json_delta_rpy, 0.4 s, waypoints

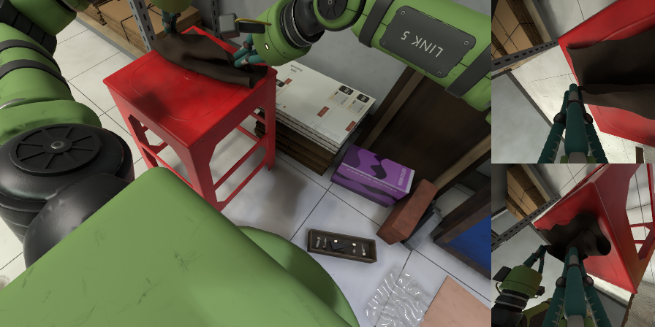R 411 319 468, -2 72 -69, -1 -70 -72, 4. L 399 522 465, 9 50 -86, 6 -87 -49, 4. Camera 101 44 771, 38 33 -86, 65 -76 0

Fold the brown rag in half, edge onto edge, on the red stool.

{"right": {"position": {"x": 27.8, "y": -3.8, "z": 67.1}, "rotation": {"roll": 10.1, "pitch": 14.6, "yaw": -0.5}, "grip": 0.00}, "left": {"position": {"x": 38.3, "y": -2.4, "z": 67.0}, "rotation": {"roll": 0.3, "pitch": -13.2, "yaw": 0.0}, "grip": 0.00}}
